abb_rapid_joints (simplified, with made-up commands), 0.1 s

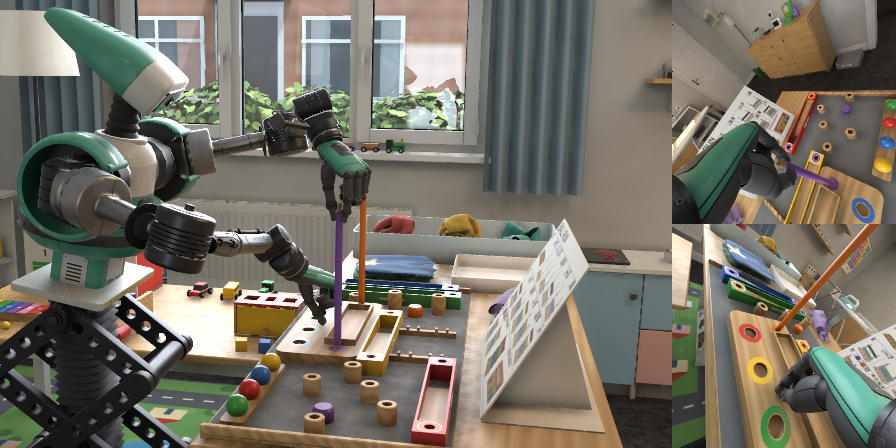R joints 91 35 -101 115 39 -46 55, 465 45 43, 11 10 -99, 70 70 14, 0, tips 8 46 123, 18 48 124, 7 43 74, -10 41 66, -22 39 60. L joints 111 19 -79 91 80 -73 35, 524 -97 290, -1 0 -100, -77 64 1, 3, tips 17 -33 124, 16 -57 126, 6 -45 69, -10 -42 61, -21 -40 55. Torso joints 190. Base. Camera 731 -1541 549, -14 97 -19, 99 15 1
T_ROB_R: MoveAbsJ [90.9,34.7,-101.2,114.6,38.7,-46.4,54.9], v10, fine, tool0;
T_ROB_R: g_MoveTo 0.0;
T_ROB_R: Set_thumb [7.8,46.1,122.6];
T_ROB_R: Set_index [17.7,47.5,124.5];
T_ROB_R: Set_middle [6.6,43.3,73.8];
T_ROB_R: Set_ring [-9.8,40.5,65.6];
T_ROB_R: Set_little [-21.5,38.9,59.7];
T_ROB_L: MoveAbsJ [111.5,19.0,-79.5,90.7,80.4,-72.5,34.7], v10, fine, tool0;
T_ROB_L: g_MoveTo 2.7;
T_ROB_L: Set_thumb [17.0,-33.2,124.1];
T_ROB_L: Set_index [15.9,-57.1,125.6];
T_ROB_L: Set_middle [6.4,-44.5,68.5];
T_ROB_L: Set_ring [-9.8,-41.6,61.0];
T_ROB_L: Set_little [-21.4,-40.3,55.4];
Set_torso [190.2];
Set_base [0.0,0.0,0.0];

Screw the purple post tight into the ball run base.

T_ROB_R: MoveAbsJ [90.6,34.6,-101.4,114.2,38.6,-46.1,54.8], v30, fine, tool0;
T_ROB_R: Set_thumb [14.9,42.4,124.5];
T_ROB_R: Set_index [17.0,50.6,125.2];
T_ROB_R: Set_middle [6.6,43.3,73.3];
T_ROB_R: Set_ring [-9.8,40.5,65.7];
T_ROB_R: Set_little [-21.4,38.9,59.8];
T_ROB_L: MoveAbsJ [111.4,18.9,-79.5,90.5,80.4,-72.5,34.6], v10, fine, tool0;
T_ROB_L: g_MoveTo 0.0;
T_ROB_L: Set_thumb [14.2,-46.5,120.8];
T_ROB_L: Set_index [18.0,-43.9,122.1];
T_ROB_L: Set_middle [6.3,-44.6,68.7];
T_ROB_L: Set_ring [-9.9,-41.6,60.3];
T_ROB_L: Set_little [-20.8,-40.4,55.0];
Set_base [-0.2,0.0,0.0];
